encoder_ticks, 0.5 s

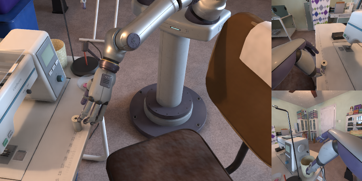R joints -15 21 145 27 -68 15, 510 -212 235, 72 33 -61, 66 -61 45, 106, tips 16 -12 136, 28 115 137, 5 116 138, -18 116 134. L joints 0 66 44 130 -28 -96, 810 169 91, 38 -37 -85, -70 -71 0, 62, tips 17 -12 137, 26 -91 138, 5 -91 138, -15 -92 134. Camera 1170 690 753, -56 -47 -69, -63 77 -1
1875,2289,3694,2355,1279,2220,106,16,-12,136,28,115,137,5,116,138,-18,116,134,2044,2798,2549,3528,1725,954,62,17,-12,137,26,-91,138,5,-91,138,-15,-92,134

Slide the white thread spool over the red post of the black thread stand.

1875,2289,3694,2355,1279,2220,106,16,-12,136,28,115,137,6,116,138,-18,116,134,2045,2857,2479,3544,1719,937,50,17,-18,137,26,-84,138,5,-84,138,-15,-85,134
